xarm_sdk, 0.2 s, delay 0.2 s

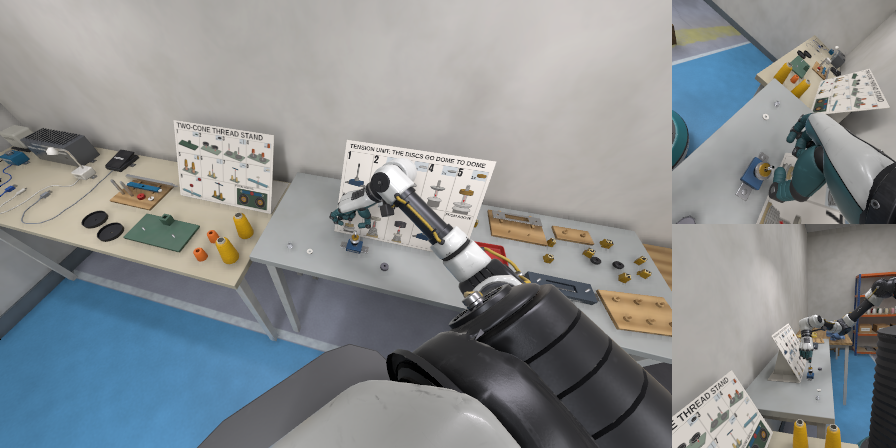R 437 -335 103, -3 2 -100, 67 74 0, 26, tips 16 19 106, 16 75 107, 6 43 74, -10 40 66, -21 39 60. Base. Head -32 50. Camera 56 -47 688, 54 -34 -77, -53 -85 0
arm.set_servo_cartesian([436.7, -335.4, 103.5, -179.8, -1.9, 138.0])
arm.set_gripper_position(227)
arm.move_thumb(16.2, 18.6, 106.3)
arm.move_index(16.3, 75.1, 107.5)
arm.move_middle(6.1, 43.3, 74.4)
arm.move_ring(-10.2, 40.2, 65.9)
arm.move_little(-21.0, 39.1, 59.7)
base.move(0.0, 0.0, 0.0)
head.move(-32.1, 50.0)

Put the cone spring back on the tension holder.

arm.set_servo_cartesian([463.5, -296.3, 107.5, -180.1, -0.6, 139.3])
arm.set_gripper_position(249)
arm.move_thumb(16.2, 17.0, 106.4)
arm.move_index(16.4, 76.6, 107.5)
arm.move_middle(6.1, 43.3, 73.8)
arm.move_little(-21.6, 38.8, 59.2)
base.move(-0.1, -0.1, 0.0)
